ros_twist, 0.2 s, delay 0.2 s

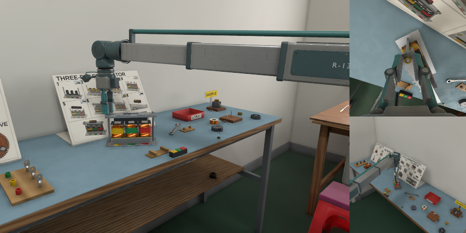R 945 286 142, 0 0 -100, 50 -86 0, 20. Base. Camera 43 772 384, 70 -66 -26, -68 -73 1

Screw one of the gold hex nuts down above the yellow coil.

twist: {linear: {x: 0.000, y: 0.000, z: 0.000}, angular: {x: 0.00, y: 0.00, z: 2.01}}
gripper: {position: 0.020}
cmd_vel: {linear: {x: 0.000, y: 0.000}, angular: {z: 0.00}}
